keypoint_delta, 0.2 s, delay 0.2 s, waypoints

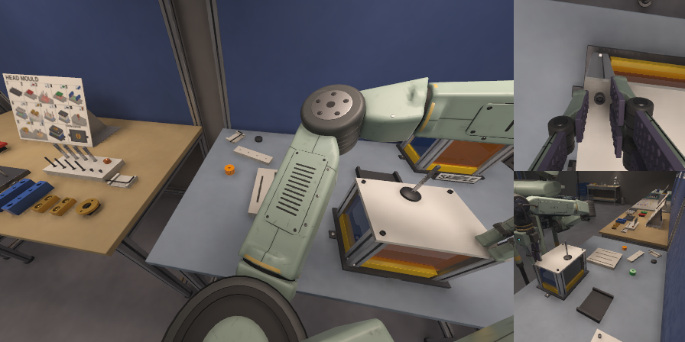R 450 315 126, 0 100 0, -100 0 4, 19. Base. Camera 501, 0 70 71, 100 0 0

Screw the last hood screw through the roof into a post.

R497500500484500533516500466 B500500500
